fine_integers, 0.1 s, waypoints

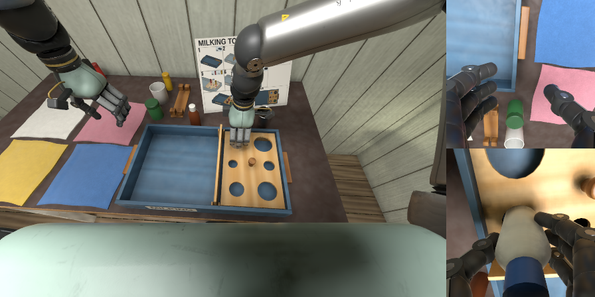R 465 -55 907, 0 0 -100, -100 5 0, 47, tips 0 -31 144, 23 24 147, 0 34 147, -23 24 146. L 440 327 1035, -1 2 -100, 5 100 2, 56, tips 0 37 145, 23 -35 147, 0 -36 147, -23 -35 147. Base. Head 0 58. Camera 123 1 1367, 53 0 -85, 0 -100 0
46521,-5542,90721,21662,-22737,-24,4701,0,-3081,14424,2303,2439,14653,0,3390,14664,-2303,2424,14642,43988,32659,103480,-827,-31284,-277,5562,0,3723,14472,2303,-3545,14669,0,-3609,14674,-2303,-3536,14659,0,0,0,-8,10136

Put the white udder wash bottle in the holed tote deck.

46605,-5549,89856,21607,-22876,-13,3295,0,-25,13191,2303,617,14057,0,1397,14254,-2303,668,14116,43955,32663,103496,-922,-31250,-250,5623,0,3707,14481,2303,-3514,14677,0,-3549,14672,-2303,-3504,14667,26,26,2,9,10106
